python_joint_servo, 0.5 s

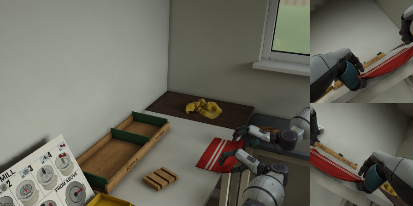R joints -42 105 56 138 -23 -60 109, 710 -258 870, 76 8 -64, 64 6 76, 23, tips 21 33 154, 30 76 155, 6 76 155. L joints 108 37 -92 135 -18 -94 89, 696 -14 870, 76 -6 -64, -64 5 -77, 25, tips 22 -31 154, 30 -78 155, 6 -75 155. Torso joints 254. Base. Camera 342 1371 1803, 43 -81 -41, -88 -48 1
right.servo_j([-0.734, 1.839, 0.977, 2.405, -0.405, -1.048, 1.905])
right.gripper.move(0.023)
right.move_thumb(0.021, 0.033, 0.154)
right.move_index(0.030, 0.076, 0.155)
right.move_middle(0.006, 0.076, 0.155)
left.servo_j([1.878, 0.641, -1.598, 2.358, -0.312, -1.635, 1.545])
left.gripper.move(0.025)
left.move_thumb(0.022, -0.031, 0.154)
left.move_index(0.030, -0.078, 0.155)
left.move_middle(0.006, -0.075, 0.155)
torso.move(0.254)
base.move(0.000, 0.000, 0.000)

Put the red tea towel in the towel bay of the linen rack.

right.servo_j([-0.744, 1.837, 0.970, 2.411, -0.422, -1.056, 1.911])
right.gripper.move(0.001)
right.move_thumb(0.021, 0.044, 0.154)
right.move_index(0.030, 0.064, 0.155)
right.move_middle(0.006, 0.064, 0.155)
left.servo_j([1.866, 0.641, -1.605, 2.361, -0.328, -1.640, 1.546])
left.gripper.move(0.002)
left.move_thumb(0.021, -0.043, 0.153)
left.move_index(0.030, -0.065, 0.155)
left.move_middle(0.006, -0.063, 0.155)
